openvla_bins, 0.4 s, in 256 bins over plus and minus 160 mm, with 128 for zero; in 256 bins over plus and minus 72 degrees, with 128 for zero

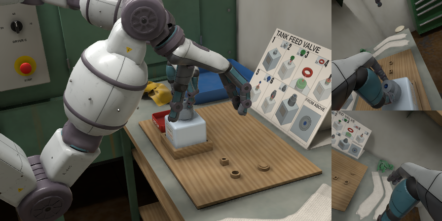R 87 -3 945, 8 90 42, 98 -15 13, 119, tips 21 -13 152, 30 130 154, 6 130 155. L 56 -30 1368, 7 90 43, -63 -29 72, 16, tips 22 -32 153, 23 -83 154, 9 -55 79. Base. Camera 732, -7 -90 -43

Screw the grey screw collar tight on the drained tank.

128 128 128 128 128 128 255 128 128 128 128 128 128 128 128 128 128 128 127 130 159 142 36 127 139 130 126 118 130 128 128 128 128 128 128
